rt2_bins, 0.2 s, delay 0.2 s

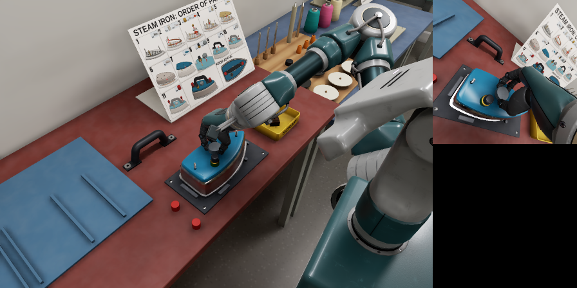R 430 -167 95, 0 0 -100, 97 -24 0, 19, tips 14 30 123, 32 64 126, 5 65 125, -10 43 56, -22 42 50. Base. Camera 113 308 707, 38 -57 -72, -83 -56 0

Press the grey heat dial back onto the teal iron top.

0 128 128 123 128 128 128 243 128 126 130 128 128 128 127 129 128 128 128 128 128 128 128 128 128 128
